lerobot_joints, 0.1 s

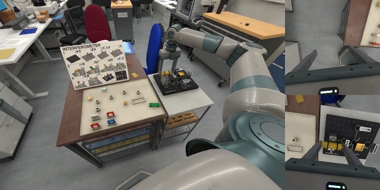R joints 81 66 -78 90 -94 93 -142, 598 -514 865, 0 0 -100, -25 -97 0, 83. L joints 84 55 -71 110 91 -104 53, 561 330 937, 0 0 -100, -1 -100 0, 128. Torso joints 617. Camera 123 -41 1341, 58 -34 -74, -50 -86 0
{"right_j1.pos": 81.1, "right_j2.pos": 66.1, "right_j3.pos": -78.3, "right_j4.pos": 90.0, "right_j5.pos": -93.7, "right_j6.pos": 93.2, "right_j7.pos": -141.8, "right_grip.pos": 65, "left_j1.pos": 84.1, "left_j2.pos": 55.4, "left_j3.pos": -71.4, "left_j4.pos": 109.7, "left_j5.pos": 91.3, "left_j6.pos": -103.9, "left_j7.pos": 53.5, "left_grip.pos": 100, "t1.pos": 617.4}

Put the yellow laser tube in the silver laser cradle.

{"right_j1.pos": 82.9, "right_j2.pos": 66.0, "right_j3.pos": -81.1, "right_j4.pos": 89.9, "right_j5.pos": -92.9, "right_j6.pos": 92.0, "right_j7.pos": -141.6, "right_grip.pos": 57, "left_j1.pos": 84.4, "left_j2.pos": 55.4, "left_j3.pos": -71.3, "left_j4.pos": 109.6, "left_j5.pos": 91.5, "left_j6.pos": -104.2, "left_j7.pos": 53.5, "left_grip.pos": 100, "t1.pos": 614.3}
